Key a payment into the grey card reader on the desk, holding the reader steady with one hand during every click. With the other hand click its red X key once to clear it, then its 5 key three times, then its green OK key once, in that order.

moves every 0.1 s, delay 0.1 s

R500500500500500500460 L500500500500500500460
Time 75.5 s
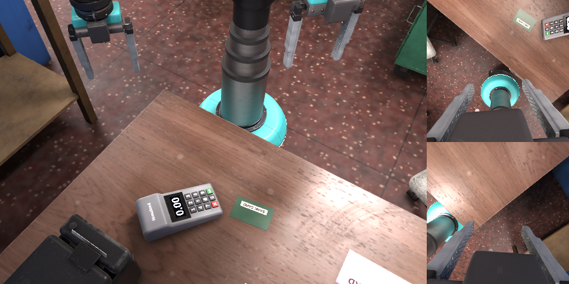C554 R449631386500600500402500479080e414595438 L544611373500600500402500479080e596577408

R503505495498501500460 L495504495498500502460e500498500
R507513488495501499460 L486511487496500504460e499495500
R512520480491502498460 L478519479493500507460e497496499
R516525471488503498460 L471525472491500509460
R518526465487504498466 L470529470490500510460
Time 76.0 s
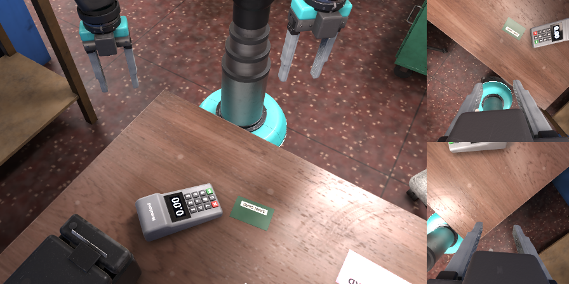C554 R453638379502600490402500481046e414595438 L537617366493599492403491480046e595576407

R518525462486504498500 L469532469489500511460
R515522461485504497500e507447483 L469533471489500511500
R512519458485504497500 L471534473489499511500
R512517457488503497500 L471536473489499511500
R513516458491502498500 L472536472489500510500
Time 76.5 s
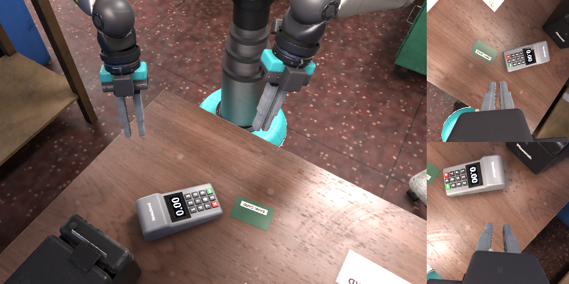C554 R460650360503595468401499488016e417573429 L521633352476594476406471482005e590588405

R513515458 L473537473489500510500
R512514458498500499500 L475537476489500511500
R512513457 L477540479489500511500
R510512456 L479541480489500511500
R508509462 L482535484491500509500
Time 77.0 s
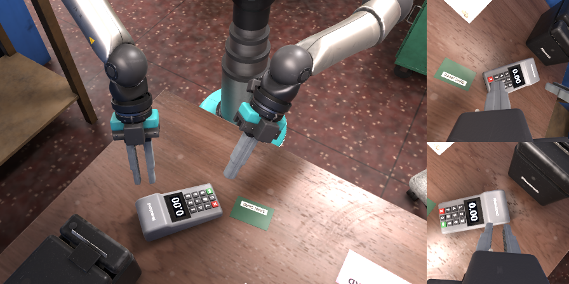C554 R467659335504592461400500490016e433566408 L506656337457579457415449491000e584604407

R506506472e521505481 L488526489493499507500
R504502483 L493515494
L498507497498500502500
hold
R500500500499500500500 L500500500500500500500
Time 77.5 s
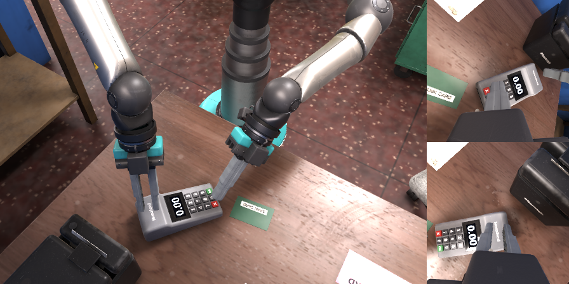C554 R469661325504592460400500490016e443568399 L501666333450571450420441496000e579614409

R500500500
hold
hold
R500505500 L499502500
R500513500 L498505500
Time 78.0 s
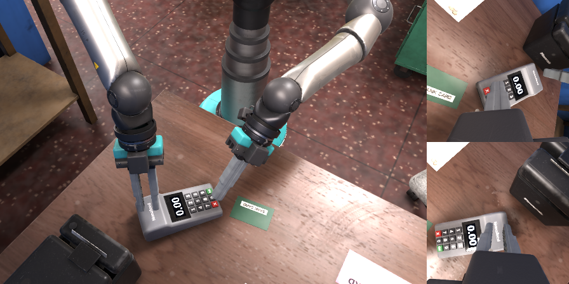C554 R469661325504591460400500490016e443568399 L501666333450571450420441495000e579614409

R500517501e508505494 L497510499
R500515501e510501494 L498513499
R501511500e510499494 L499512500
R501509500e511498494 L499509500
R500508501e510498495 L498507500
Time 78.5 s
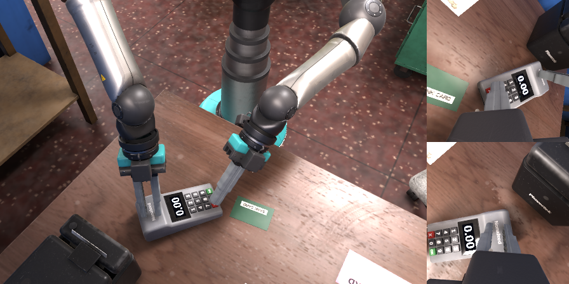C554 R469669325504591459400500490016e447570396 L500671332450571450420441495000e576616410

R500507501 L499505500
Re505500497
L500502499
hold
hold
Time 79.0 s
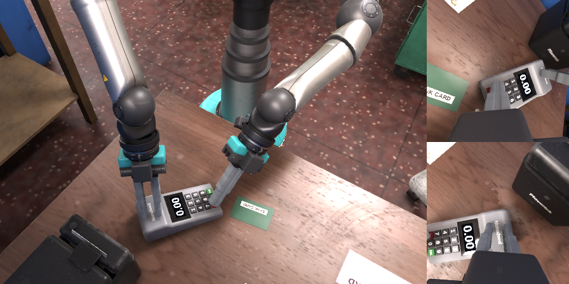C554 R469669325504591459400500490016e450568395 L500673332450571450420441495000e575617410

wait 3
L500501498
hold
hold
L500501499
L500507500
L499513500
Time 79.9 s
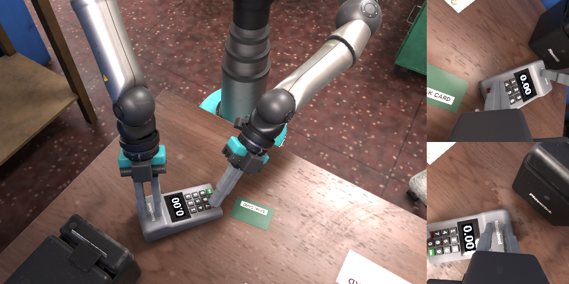C554 R469669325504591459400500490016e450568395 L500673332450571450420441495000e575617410

L499511500
L500505500
L500498499
L497491498
L482488499
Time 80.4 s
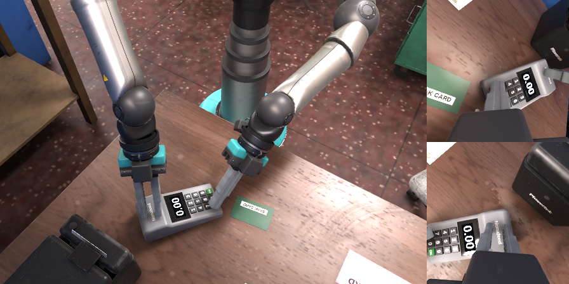C554 R469669325504591459400500490016e450568395 L500675332450571450420441496000e574618411

L469490502
L477496502
L493502500
L500509499
L498513501
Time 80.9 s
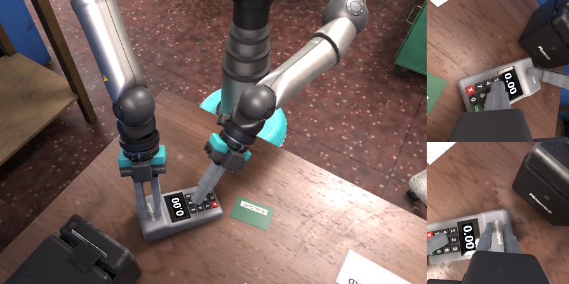C554 R469669325504591459400500490016e450568395 L491672333451571450419441495000e567615410

L499509501
hold
L500498500
L500494500
L499500500
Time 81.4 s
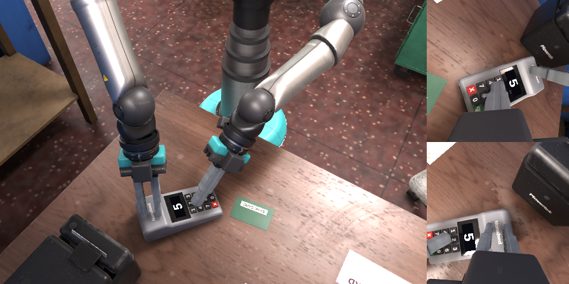C554 R469669325504591459400500490016e450568395 L491674333450571450420440496000e566616410

L500510500
L500510501
L500505501
L501498500
L501493499
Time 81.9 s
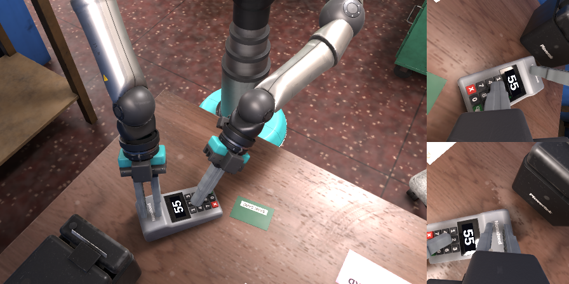C554 R469669325504591459400500490016e450568395 L490674333450570450420440496000e566617410

L501500500
L500510500
L500510500
L500504500
L500498499
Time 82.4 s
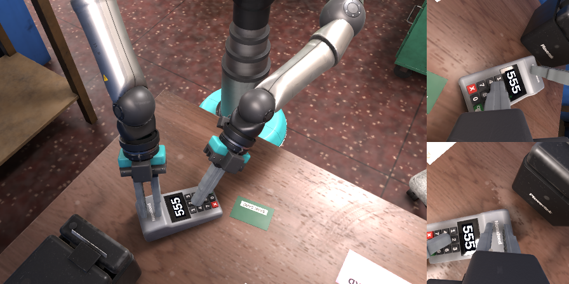C554 R469669325504591459400500490016e450568395 L491674333450571450420440496000e566616410

L503493501
L513494511
L521499521
L516503517
L504504506
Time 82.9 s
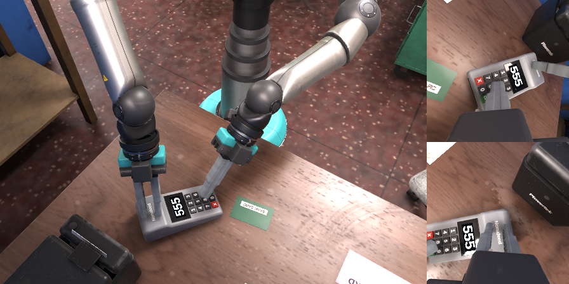C554 R469669325504591459400500490016e450568395 L496672338451571450419441495000e577617410

hold
hold
L500501499
hold
L500502499
L500507500
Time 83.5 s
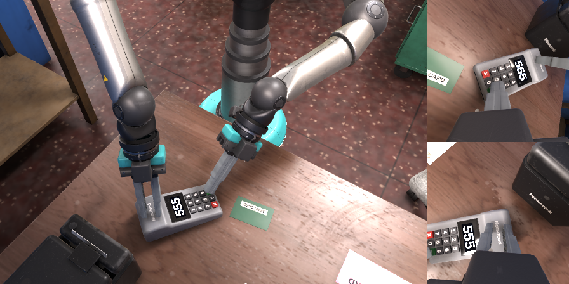C554 R469669325504591459400500490016e450568395 L497673340450571450420441495000e579618411

L499513501
L499510500
L500504500
L500497499
L500490498
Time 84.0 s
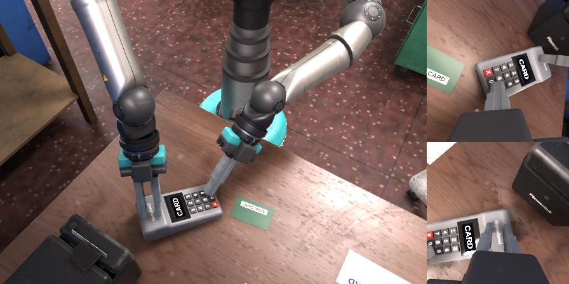C554 R469669325504591459400500490016e450568395 L497675340450571450420440496000e578619412

L500490498
hold
hold
hold
R501499502 L502491502
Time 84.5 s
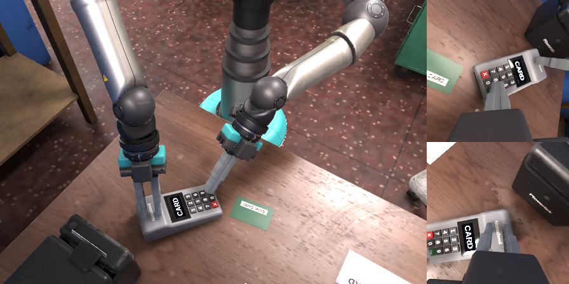C554 R469669325504591459400500490016e450568395 L497672340450571450420441495000e579617411

R501489503501500500540 L505480505500500500540
R501475505500500500540 L508472507500500500540
R500466507500500500540 L508468508500500500540
R499465507500500500540 L508469509500500500540
R499467508500500500540 L508471509500500500540
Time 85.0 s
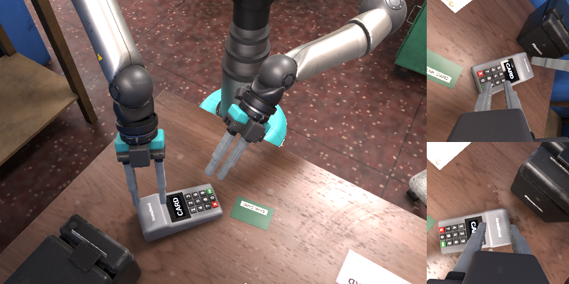C554 R469658327504591459400500490043e447562399 L501659343450571450420441495024e586613410

R499473507501500500532 L507475507500500500540
R499478505 L505480505500500500540
R500485503 L503486504501500500534
R500490502 L502490503
R500496501 Le501501501
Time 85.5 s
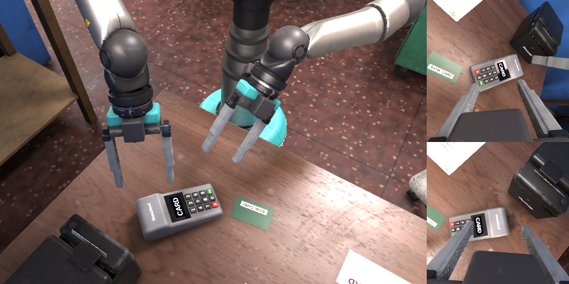C554 R469645330504591460400500490080e442555406 L503648346450571450420441495069e592607409

R500499500 L500499500
hold
hold
hold
hold
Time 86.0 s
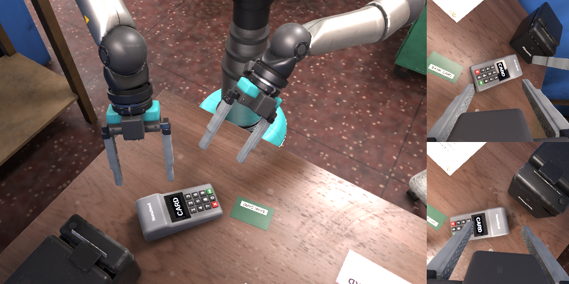C554 R469645330504592460400500490080e442554406 L504647346451571450420441495080e592607410

hold
hold
hold
hold
hold
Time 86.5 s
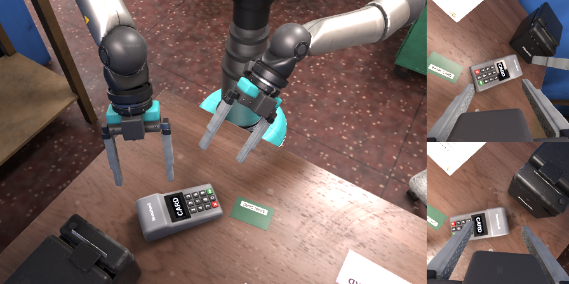C554 R469645330504592460400500490080e442554406 L504647346451571450420441495080e592607410

done
